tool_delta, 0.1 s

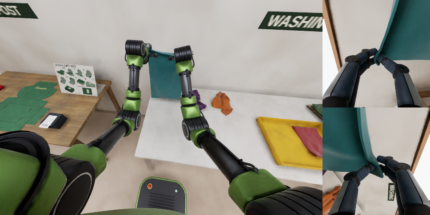R 151 356 715, 24 12 96, 2 -99 12, 0, tips 0 -6 146, 12 10 148, -12 8 147. L -81 340 747, 19 12 98, -2 99 -12, 0, tips 0 7 146, 12 -6 148, -12 -4 147. Base. Head 8 52. Camera 861, 0 79 61, 100 0 0

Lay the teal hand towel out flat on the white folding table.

R500499492500500501500t500515493i500485494m500488495 L501502492499500499500t500485493i500514493m500511494 B500500500
